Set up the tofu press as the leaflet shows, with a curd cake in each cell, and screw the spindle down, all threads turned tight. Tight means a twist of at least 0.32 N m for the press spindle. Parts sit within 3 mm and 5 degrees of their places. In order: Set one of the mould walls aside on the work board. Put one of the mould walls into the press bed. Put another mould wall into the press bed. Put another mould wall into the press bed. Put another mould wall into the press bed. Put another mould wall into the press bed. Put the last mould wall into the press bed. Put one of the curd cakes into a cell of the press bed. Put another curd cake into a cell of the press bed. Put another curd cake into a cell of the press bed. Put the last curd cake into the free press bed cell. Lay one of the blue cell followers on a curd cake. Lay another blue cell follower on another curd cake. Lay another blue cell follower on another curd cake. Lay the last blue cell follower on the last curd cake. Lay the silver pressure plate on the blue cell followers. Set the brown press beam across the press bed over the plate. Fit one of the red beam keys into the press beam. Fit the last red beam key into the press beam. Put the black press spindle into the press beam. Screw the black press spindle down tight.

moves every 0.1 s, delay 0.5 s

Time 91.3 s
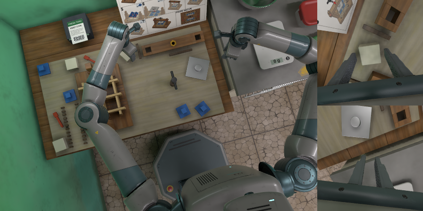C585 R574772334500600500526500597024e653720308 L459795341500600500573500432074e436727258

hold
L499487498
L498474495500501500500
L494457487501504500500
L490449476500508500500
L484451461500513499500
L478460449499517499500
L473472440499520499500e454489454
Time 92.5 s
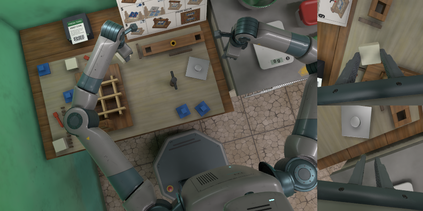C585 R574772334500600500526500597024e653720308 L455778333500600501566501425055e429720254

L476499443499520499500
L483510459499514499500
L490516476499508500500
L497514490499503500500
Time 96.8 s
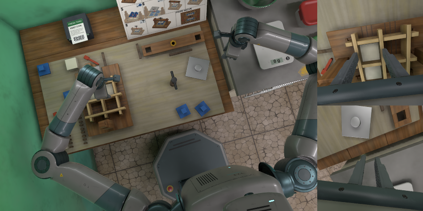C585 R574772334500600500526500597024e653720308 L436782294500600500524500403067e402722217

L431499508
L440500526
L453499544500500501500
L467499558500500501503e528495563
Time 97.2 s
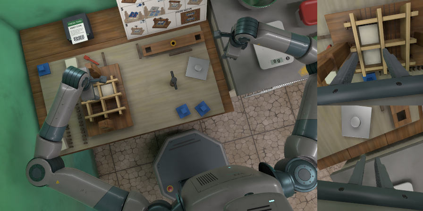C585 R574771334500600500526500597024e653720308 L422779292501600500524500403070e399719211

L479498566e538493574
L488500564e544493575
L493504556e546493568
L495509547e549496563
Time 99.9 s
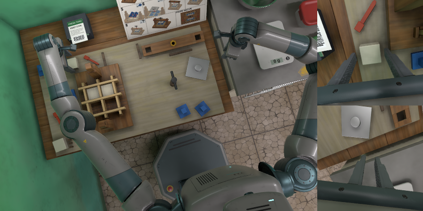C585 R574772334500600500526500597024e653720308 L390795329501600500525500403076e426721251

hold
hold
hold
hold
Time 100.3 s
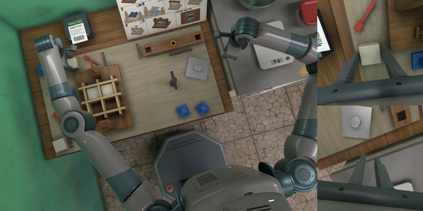C585 R574771334500600500526500597024e653720308 L390795328500600500525500403062e426722251

L503498496
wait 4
L502485497
L503471496
L507453490
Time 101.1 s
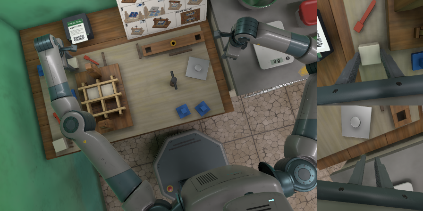C585 R574772334500600500526500597024e653720308 L390795328500600500525500403055e425722250

L512445482
L519448470e466483462
L524457461e465487457
L530470452e465493450
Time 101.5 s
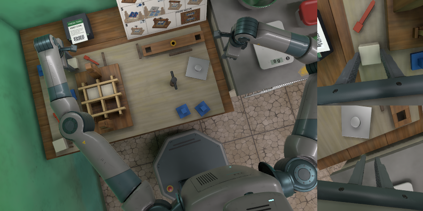C585 R574772334500600500526500597024e653720308 L390794328500600500525500403055e424722250

L535482445
L539491440499500499500
L540496437
L541498436
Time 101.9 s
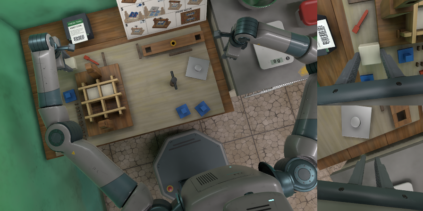C585 R574771334500600500526500597024e653720308 L394777322499600501525501403055e415716240

L541498436
L540499437e485499455
L539500440
L532505450
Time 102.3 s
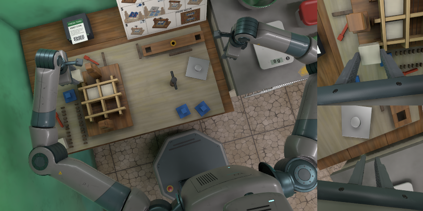C585 R574772334500600500526500597024e653720308 L405771305499600501525501403055e403715222

L523511466
L513512481
L506509492
hold
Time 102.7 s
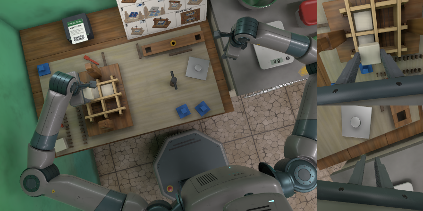C585 R574772334500600500526500597024e653720308 L418771284499600501525501403055e396716204

hold
hold
L501498499
hold
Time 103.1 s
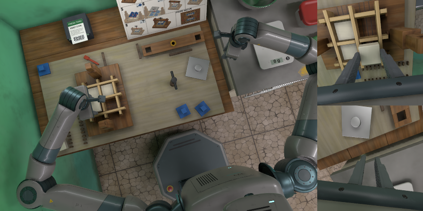C585 R574771334500600500526500597024e653720308 L425774273500600500525500403055e394716195

hold
L500499501
hold
L500499501
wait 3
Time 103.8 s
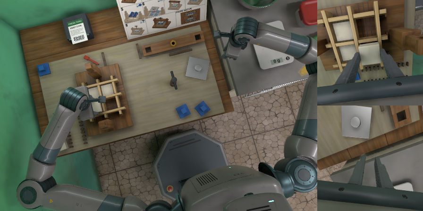C585 R573772334500600500526500597024e653720308 L425775273500600500525500403055e394717194

hold
L501500499
L500501499
L500503499
L500504499
L501505499
L501505499
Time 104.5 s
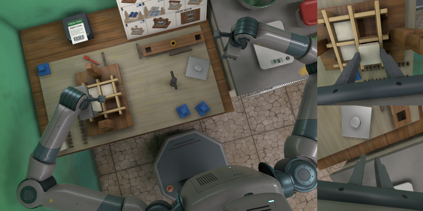C585 R574772334500600500526500597024e653720308 L425775273500600500525500403055e394717194

L501505499
L501505499
L501506499
L501506499
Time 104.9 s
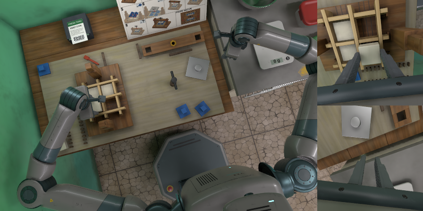C585 R574772334500600500526500597024e653720308 L425776273500600500525500403055e394717194

L501506499
L501505499
L501505499
L501504499
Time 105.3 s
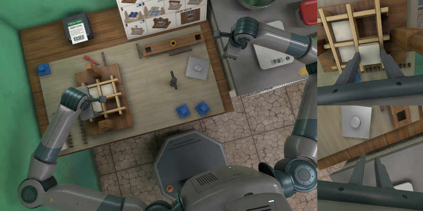C585 R574772334500600500526500597024e653720308 L424778273500600500525500403055e394718194

L501503499
hold
hold
hold
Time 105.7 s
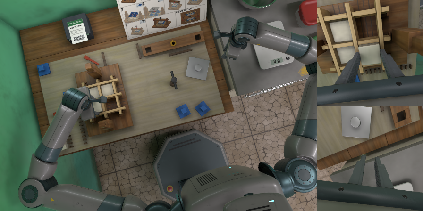C585 R574772334500600500526500597024e653720308 L425781273500600500525500403055e394719194

hold
L501499499500500500514
L500499499500500500512
hold
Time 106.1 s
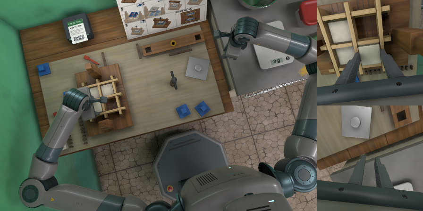C585 R574772334500600500526500597024e653720308 L425782273500600500525500403055e394720194

hold
L501498500
R501494499e499494501 L497492501500495501500
R501487499500500501500e501483501 L492483503500489501505
R501482499e502479501 L480479507500476500500
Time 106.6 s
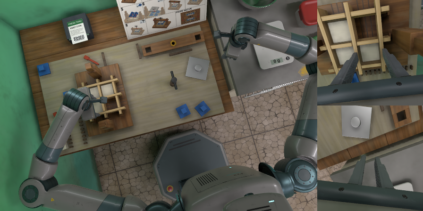C585 R574771334500600500526500597024e653720308 L424782273500600500525500403067e394720194

R500482498 L470480510501464500500
R500487498 L462483513501454500500
L458484515500449500500e501492507
L457484516500448500500
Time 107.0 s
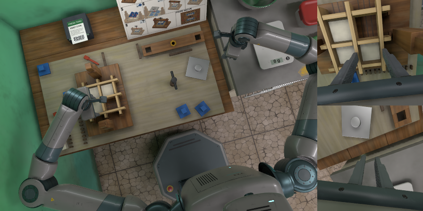C585 R574771334501600500526500597024e653720308 L424781273500600500528500404067e394720194

L457485516500448501500
L457484515500448501505
L457485514500448501504
L458485514501449501500
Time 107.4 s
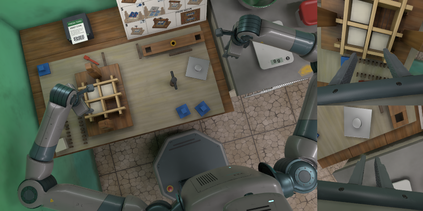C585 R573766334500600500526500597024e653714308 L414775277500600500564500423072e394718194

L460486514501452501500
L467487511501460501500
L476490509500470501500
L486494504500482501500
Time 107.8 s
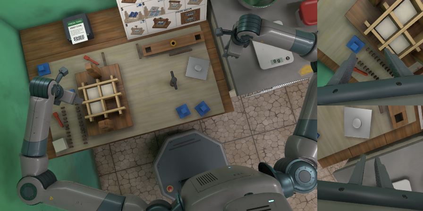C585 R573766334500600500526500597024e653714308 L399770283500600500596500473077e394715198

hold
L499498500
hold
hold
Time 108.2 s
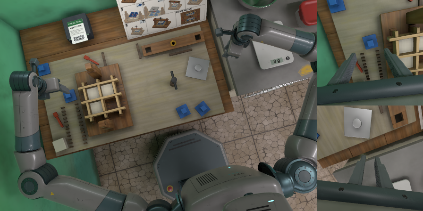C585 R573766334500600500526500597024e653714308 L386766287501600500597499526076e396714203

hold
hold
R502500500
hold
hold
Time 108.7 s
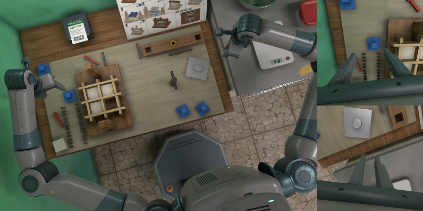C585 R573765334500600500526500597024e653714308 L383765288500600500593500537076e396714205

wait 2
B495495500
B484486500
B472476501
R507497496500500501500 L506493496 B463468501
B459464500
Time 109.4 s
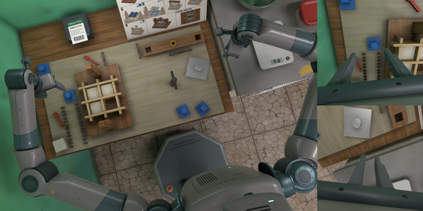C585 R574766334500600500526500597024e654714308 L383765288500600500593500537076e396714205

B460465500
B467472500
B479482500
hold
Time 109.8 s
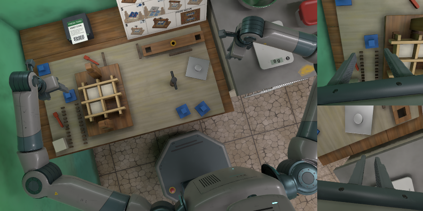C585 R579766331500600500525500597024e660714304 L389767285500600500593500537076e402714201

hold
hold
hold
hold
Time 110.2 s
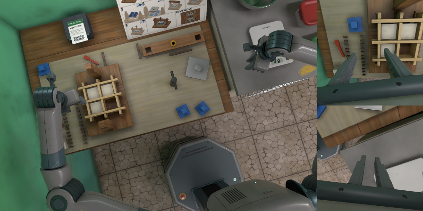C585 R599765318499600500525500597024e678714293 L409764272499600500593501537076e421714190

hold
hold
hold
hold
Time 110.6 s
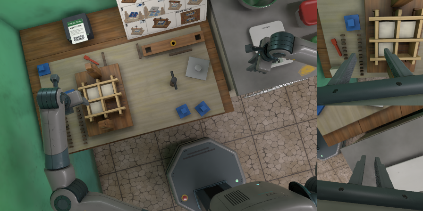C585 R599766318500600499525501597024e680714292 L409766273500600500593500537076e423714189

hold
hold
hold
L495503490
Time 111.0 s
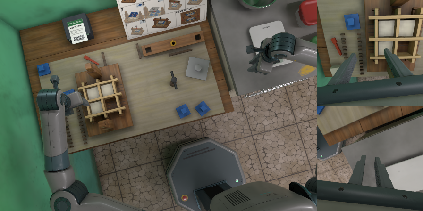C585 R600765317499600500525500597024e680714292 L410765272500600500593500537076e423714188

L487508479
L477516465
L470520455
L465523448
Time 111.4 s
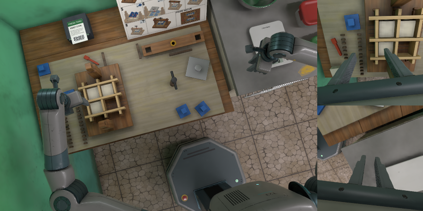C585 R600766318500600500525500597024e680714292 L410766272500600500593500537076e423714189

L463524445
L462524444
L463524445
L464523446
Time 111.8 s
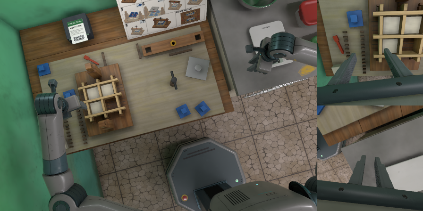C585 R600766318499600500525501597024e680714292 L406768267500600500593500537076e421715183

L467522450
L473517459
L480512470
L489506482
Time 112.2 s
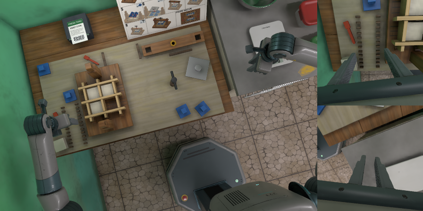C585 R600766318500600500525500597024e680714292 L394776249500600500593500537076e419717168

hold
hold
hold
L502509499499499500500
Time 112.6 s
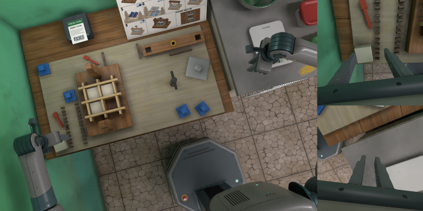C585 R600766318500600500525500597024e680714292 L382784233500600500593500537076e418717155

L502520499
L502526499
L501522500
L501513499
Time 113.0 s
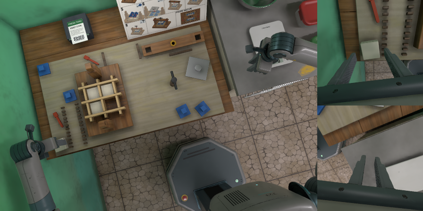C585 R600766318500600500525500597024e680714292 L379786229500600500593500537076e418717152

hold
hold
L502499500500500500476
hold
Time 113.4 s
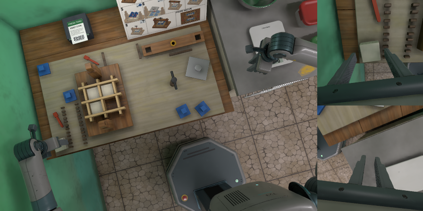C585 R600766318500600500525500597024e680714292 L379793228500600499593500538076e418718153

hold
hold
hold
L501499499500500500496
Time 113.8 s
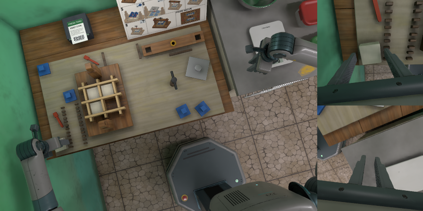C585 R600766318500600500525500597024e680714292 L379795228500600499593500538076e418719153

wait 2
L502487500e500494501
L503475501
L507457504
L514447509500501500500
L524445517
L534451526500502500500
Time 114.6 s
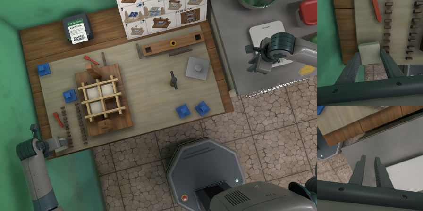C585 R600766318500600500525500597024e680714292 L379795228500600499593500538055e418719153

L543464533500503500500
L549476538500503499500
L553486540500503499500
L555491541500503499500
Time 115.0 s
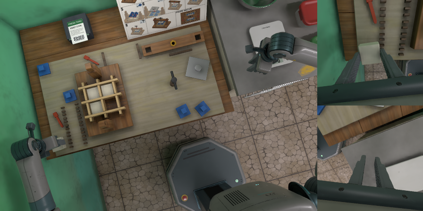C585 R600766318500600500525500597024e680714292 L381782230500600500593500537055e418716153

L555494542501504500500e503501537
L555494542501504500500
L555495541
L556495541500503499500
